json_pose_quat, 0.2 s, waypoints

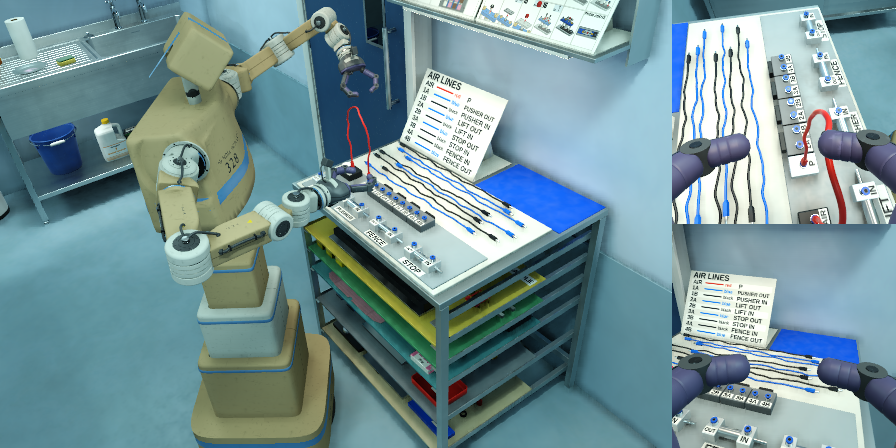R 476 -197 375, 64 76 -9, 76 -64 0, 40, tips 0 -29 130, 0 28 131. L 467 345 347, 37 -69 -63, -88 -47 1, 41, tips 0 29 130, 0 -28 131. Base. Camera 566 -1502 1157, -11 81 -58, 99 6 -10
{"right": {"position": [0.476, -0.197, 0.375], "rotation": [0.284, -0.668, -0.312, -0.613], "gripper": 0.040, "thumb": [0.000, -0.029, 0.130], "index": [0.000, 0.028, 0.131]}, "left": {"position": [0.467, 0.345, 0.347], "rotation": [0.223, 0.775, -0.462, 0.369], "gripper": 0.041, "thumb": [0.000, 0.029, 0.130], "index": [0.000, -0.028, 0.131]}, "base": [0.000, 0.000, 0.000]}

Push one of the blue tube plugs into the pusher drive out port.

{"right": {"position": [0.476, -0.197, 0.374], "index": [0.000, 0.028, 0.130]}, "left": {"position": [0.462, 0.385, 0.338], "rotation": [0.185, 0.802, -0.477, 0.308]}}
